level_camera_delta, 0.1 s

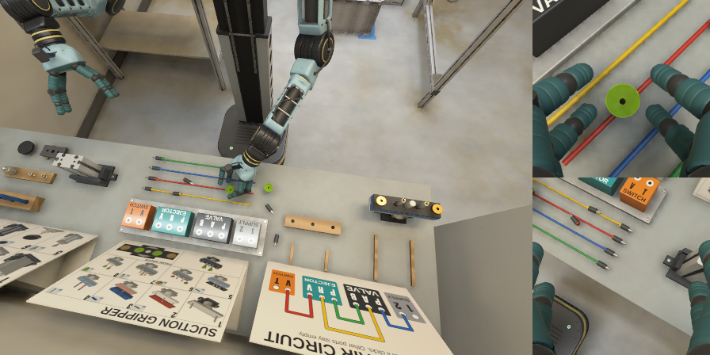R -502 517 414, 24 74 -63, -93 0 -36, 112, tips 19 -66 131, 19 66 131, -19 66 131, -19 -66 131. L -151 756 238, -57 71 -41, -59 0 81, 42, tips 19 29 131, 19 -29 131, -19 -29 131, -19 29 131. Base. Camera 803, -4 94 34, 100 4 0

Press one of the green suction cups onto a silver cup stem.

R500500500t500500500i500500500m500500500r500500500 L492512494500500500499t500500500i500500500m500500500r500500500 B500500500
